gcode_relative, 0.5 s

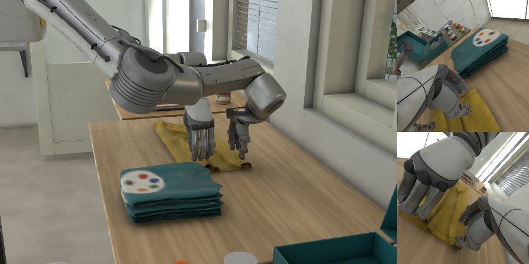R 610 -215 52, 1 14 -99, 3 99 14, 34, tips 14 26 134, 25 76 136, 7 76 135, -11 76 131. L 489 -206 55, 0 8 -100, -3 100 8, 35, tips 14 -25 134, 25 -76 135, 7 -76 135, -11 -77 132. Base. Camera 162 -1369 532, 26 91 -33, 96 -27 1

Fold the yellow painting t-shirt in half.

T1 G91 G1 X-0.5 Y0.5 Z-2.6 A0.2 B0.0 C1.3 S33.7
T2 G91 G1 X0.6 Y-5.3 Z-4.0 A0.1 B-0.3 C-1.4 S34.3
